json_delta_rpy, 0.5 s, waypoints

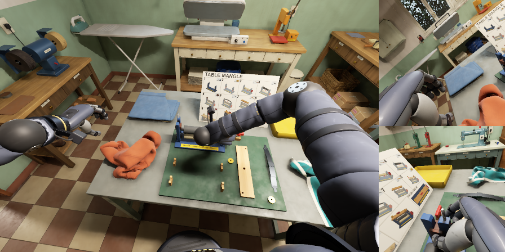R 557 -269 134, 67 -21 -71, -31 -95 0, 15, tips 15 26 124, 15 67 125, 6 45 62, -10 43 56, -22 42 51. L 535 235 302, 33 -11 -94, -89 31 -35, 44, tips 15 -17 125, 21 -77 126, 4 -76 125, -12 -77 122, -27 -79 109. Base. Camera 127 -14 708, 64 -12 -76, -18 -98 0

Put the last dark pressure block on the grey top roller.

{"right": {"position": {"x": -4.4, "y": 1.3, "z": 1.3}, "grip": 0.25, "thumb": {"thumb_x": 0.1, "thumb_y": -6.8, "thumb_z": -0.2}, "index": {"index_x": 0.0, "index_y": 4.5, "index_z": 0.0}, "middle": {"middle_x": 0.0, "middle_y": -1.7, "middle_z": 12.0}, "ring": {"ring_x": 0.0, "ring_y": -2.0, "ring_z": 7.5}, "little": {"little_x": 0.8, "little_y": -2.1, "little_z": 6.1}}, "left": {"position": {"x": -0.1, "y": 0.3, "z": 0.1}, "thumb": {"thumb_x": -0.1, "thumb_y": -0.2, "thumb_z": 0.3}, "index": {"index_x": 0.0, "index_y": 0.1, "index_z": 0.0}, "middle": {"middle_x": 0.0, "middle_y": 0.1, "middle_z": 0.0}, "ring": {"ring_x": -0.1, "ring_y": -0.6, "ring_z": -0.1}, "little": {"little_x": -0.1, "little_y": 0.4, "little_z": 0.0}}, "base": {"forward": 0.1, "left": 0.0, "turn_left": 0.0}}
